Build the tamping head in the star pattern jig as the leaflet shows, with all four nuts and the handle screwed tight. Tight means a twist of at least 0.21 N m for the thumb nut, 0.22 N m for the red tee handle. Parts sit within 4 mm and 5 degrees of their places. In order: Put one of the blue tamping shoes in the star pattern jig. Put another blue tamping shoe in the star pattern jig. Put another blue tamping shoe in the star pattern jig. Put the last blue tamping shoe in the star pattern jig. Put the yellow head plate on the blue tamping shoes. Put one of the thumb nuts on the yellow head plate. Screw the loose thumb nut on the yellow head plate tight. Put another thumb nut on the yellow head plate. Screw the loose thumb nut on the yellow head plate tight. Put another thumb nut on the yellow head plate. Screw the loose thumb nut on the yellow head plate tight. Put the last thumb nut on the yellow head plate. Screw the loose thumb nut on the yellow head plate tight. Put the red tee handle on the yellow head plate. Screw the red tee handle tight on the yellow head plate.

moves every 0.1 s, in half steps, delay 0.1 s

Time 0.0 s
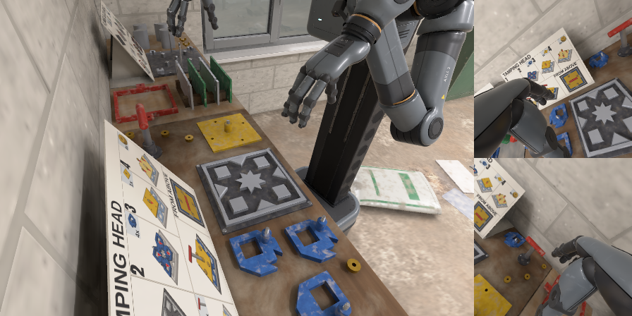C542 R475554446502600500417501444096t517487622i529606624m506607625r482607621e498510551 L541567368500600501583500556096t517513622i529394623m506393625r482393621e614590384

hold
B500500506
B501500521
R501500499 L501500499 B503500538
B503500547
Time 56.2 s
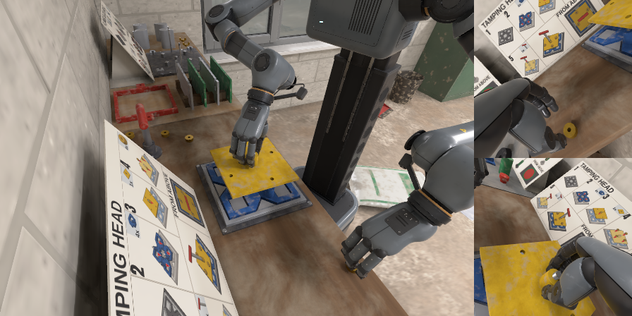C542 R514611376503600498450499413019t517529623i525566625m506563624r486559621e490559483 L566618316500600501593500537039t516481624i526426624m506426625r485426621e662570374

R501504502
R503504500
R501506502
R501508502
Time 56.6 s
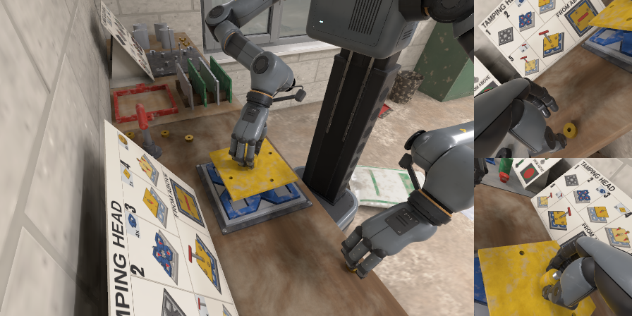C542 R514613376503600498450499413019t516529623i525566625m506563624r486559621e490560483 L567618316500600501593500537039t516481624i526426624m506426625r485426621e662570374

R501506502
R501506502498498501500
R501506502
R500506500
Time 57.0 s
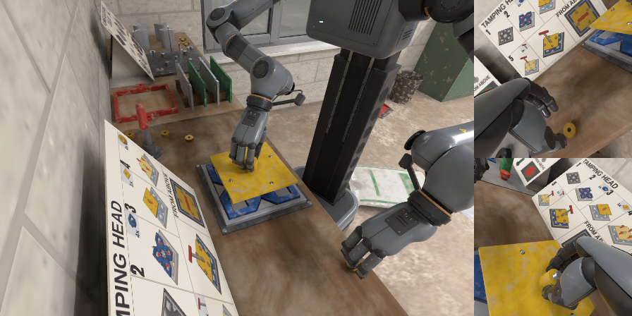C542 R514615376503600498451499413019t516529623i525566625m506563624r486559621e491561484 L566618316500600501593500537039t516481624i526426624m506426625r485426621e662570374

R500502500
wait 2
Lt500501500i500498501m500501500
Lt500508501i501491502m500509497r500505498
Lt500519501i501483502m500522480r501519487
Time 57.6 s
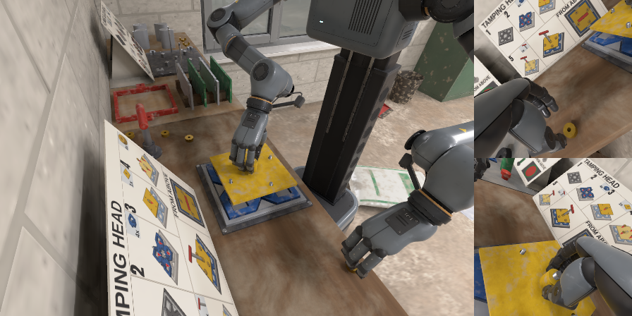C542 R514617376503600497451499413019t517529623i525566625m506563624r486559621e491562483 L567618316500600501593500537039t516481624i526425625m506426625r485426621e662570374

Lt501524500i503475500m500528461r502531468
Lt501524497i502478497m500520456r502528455
Lt500516497m500508471r501515463
Lm500502490
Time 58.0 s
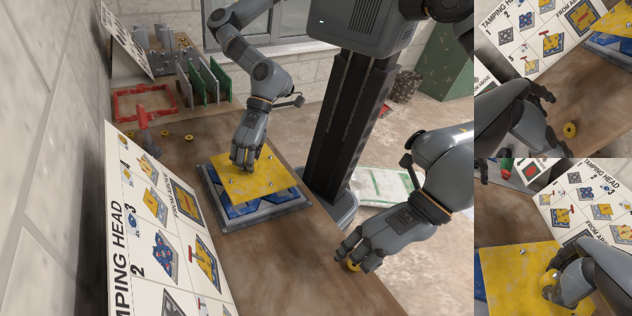C542 R514617376503600497451499413019t517529623i525566625m506563624r486559621e491562483 L567618316500600501593500537060t517505624i528401625m506455588r487456591e662570374

Lm500501497r500501493
Lm500500498r500500495
R500496500
Lr500499497
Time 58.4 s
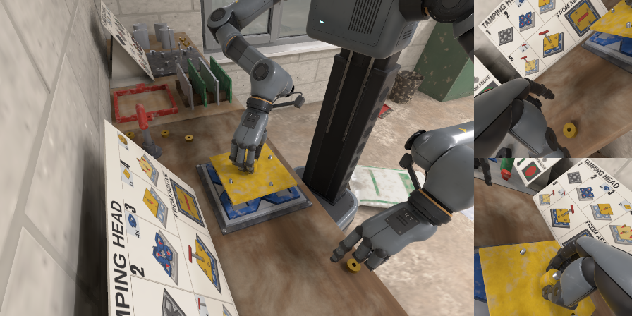C542 R514617376503600497451499413019t517529623i525566625m506563624r486559621e491562483 L567618316500600501593500537071t517513622i529395624m506456576r487461570e662570374

Rm500494498
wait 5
R500500500t503518495i499486496m500496499 Lt500491502i499508502
Rt501505499i500496499m500499500 Lt500485502i499514502
Rt500499500i500501500m500501500r500501500 Lt500483501i498516501
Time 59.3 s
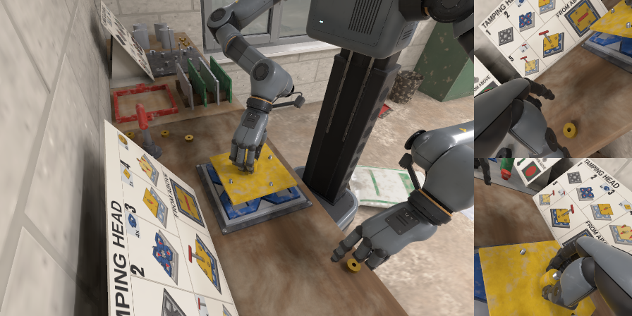C542 R514617376503600497451499413019t516529623i525566625m506564624r486559621e491562483 L567618316500600501593500537069t517512622i529396624m506456575r487460567e662570374

Rt500499500i500501500m500501500r500502500 Lt500488500i499511500
Rt500499500i500502500m500502500r500503500 Lt500490500i499510500
Rt500498500i500502500m500503500r500503500 Lt500488500i499511500
Rt500494500i501506500m500507500r499508500 Lt500492500i499511500
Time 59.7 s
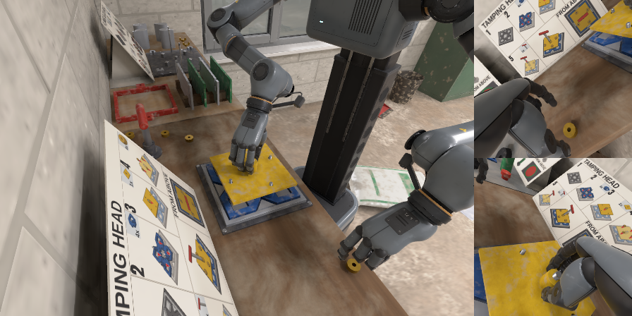C542 R514617376503600497451499413024t516527624i525568625m506566625r486561621e491562483 L567618316500600501593500537040t517492624i527415625m506456575r487460567e662570374

Rt500488499i501510499m500511499r499515500 Lt500496500i500504500
Rt500490500m500510500 Lt500499500i500503500
Rr499510500 Lt500499500
Ri500501500 Lt500498500
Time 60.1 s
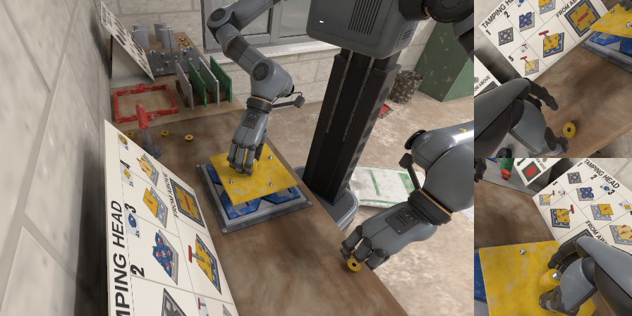C542 R514617376503600497451499413044t516516623i526578624m506577625r485576621e491562483 L567618316500600501593500537030t517486624i526423625m506456575r487460567e662570374

Lt500499500i500503500
R501494502 L500502500t500495500i499507499m500500499r500500499
R500472503t501501500 L500510500t500499500i500502500m500501500r500501500
R493452508 L502516499t500499500i500498500r500500501
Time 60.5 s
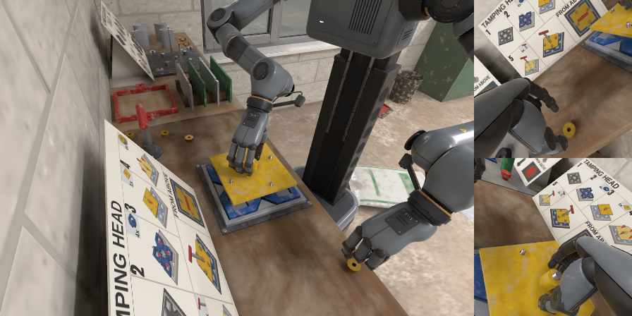C542 R514616376503600497451499413046t516515624i526578625m506578625r485578621e491562484 L567619316500600501593500537025t517483624i526428625m506456574r487460566e662570374

R475448530502502499500 L503512500m500500501r500500501
R455454553 L501504502
R443470570500502500500e473468575
R437484578501502502500
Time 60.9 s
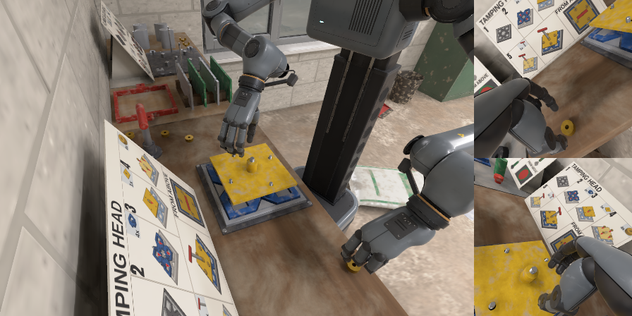C542 R507605384503600497450499413045t517516624i526578625m506578625r485578621e487557490 L567621315500600501593500537026t517483624i526425625m506456575r487460567e661570374

R432490579503502500500
R434492581 L500500500
R434490581503504500500
R434490581e501450581
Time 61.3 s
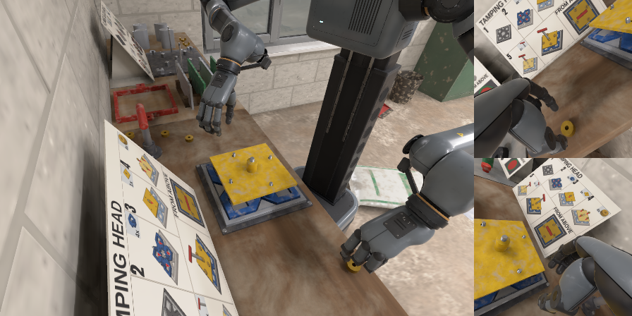C542 R492603402502600498449500414045t517516624i526578625m506578625r485578621e483550510 L567621316500600501593500537026t517483624i526425625m506456575r487460567e661570374

R434490581503502500500e505442580
R434490581503502500500e512444577
R437492581503504500500e517442570
R437492581
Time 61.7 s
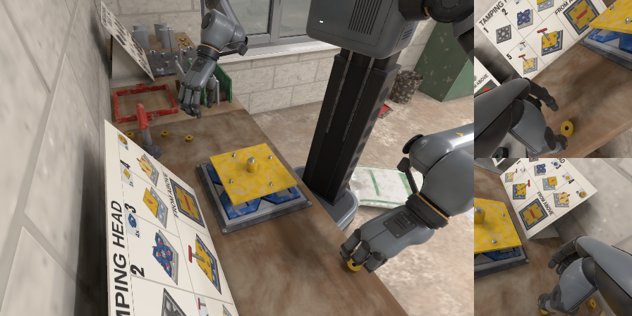C542 R477600419502600499447501415045t517516624i526578625m506578625r485578621e485539528 L567621316500600501593500537026t517483624i526425625m506456575r487460567e661570374

R440492576
R445496566500502500500
R467516542
R485530517
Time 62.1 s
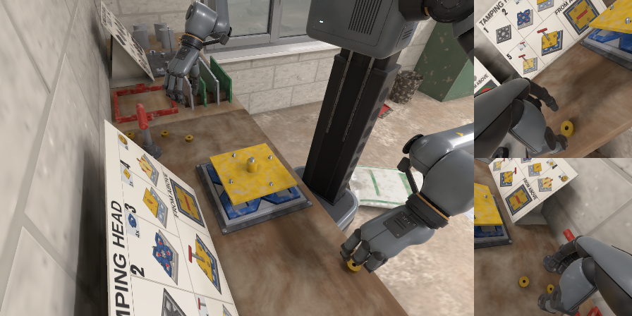C542 R465600435502600500445501416045t517516624i526578625m506578625r485578621e490526541 L567621316500600501593500537026t517483624i526425625m506456575r487460567e661570374

R495524504503500500500
R498508501
hold
hold
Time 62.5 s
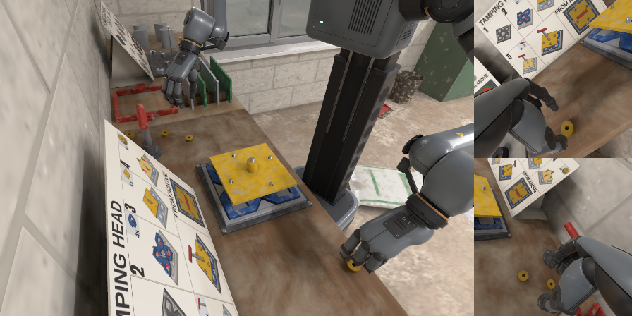C542 R464604436502600501446502416045t517516624i526578625m506578625r485578621e490527541 L567621316500600501593500537026t517483624i526425625m506456575r487460567e661570374

L500524500
L499548498
L499550498
L499538498
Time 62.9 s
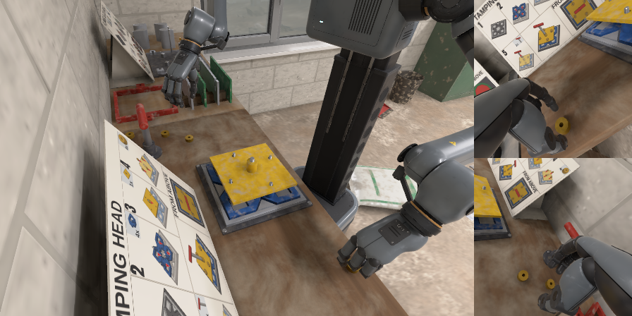C542 R464603436502600501446502416045t517516624i526578625m506578625r485578621e490527541 L567627315500600502593499537026t517483624i526425625m506456575r487460567e660572375

L500520500
hold
L500500500
hold
Lt500496500i500503500
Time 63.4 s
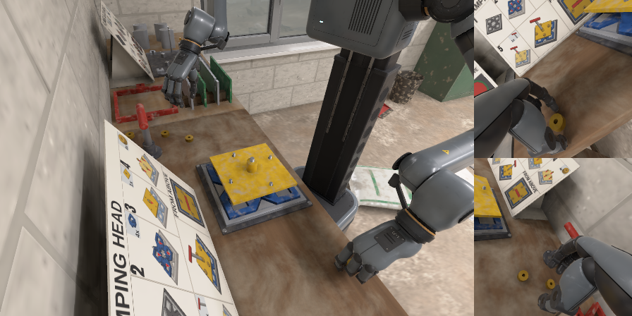C542 R464603436502600501446502416045t517516624i526578625m506578625r485578621e490527541 L567631315500600501593500537026t517483624i526425625m506456575r487460567e659574376

Lt500494500i500506500
hold
Lt500495500i500506500
Lt500496500i500506500
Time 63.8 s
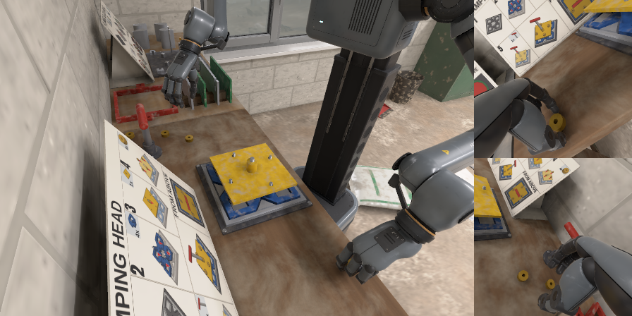C542 R464603436502600501446502416045t517516624i526578625m506578625r485578621e490527541 L567631315500600501593500537019t517478624i526429625m506456575r487460567e659574376

Lt500496500i500506500
Lt500495500i500506500
Lt500499499i500503499
Lt500493498i499508497m500500498r500500498
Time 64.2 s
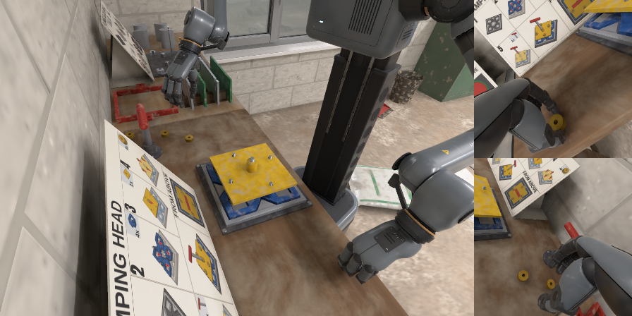C542 R464603436502600501446502416045t517516624i526578625m506578625r485578621e490527541 L567631315500600501593500537013t517475624i525435626m506456575r487460567e659574376

Lt501487496i499513495m500500497r500500497
Lt502483496i499515495
Lm500500497r500500497
L498496501m500500497r500500497
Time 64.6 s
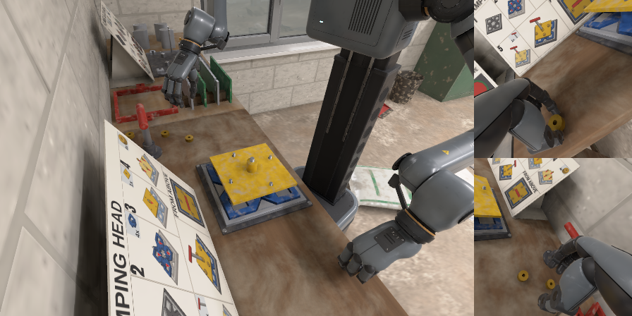C542 R464604436502600501446502416045t517516624i526578625m506578625r485578621e490527541 L567631315500600501593500537011t515474623i525436624m506456573r487460565e659574376

L498478501500498500500t504485496m500500497r500500497
L495460507500492500500i499515495m500500497r500500497
L475458533499472498500
L455464559499450498500m500500497r500500497
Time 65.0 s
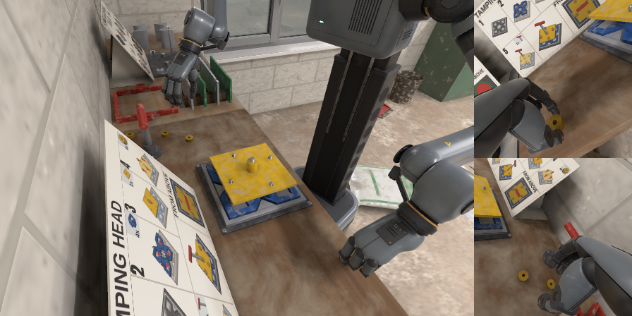C542 R464603436502600501446502416045t517516624i526578625m506578625r485578621e490527541 L565626317500600501590500543010t515473623i525436625m506456569r487460561e660573376

L442468572500438500500
L437470575500434500500t505486496m500500497r500499498
L436472574500434500500
L437474572500434500500m500500497r500499499
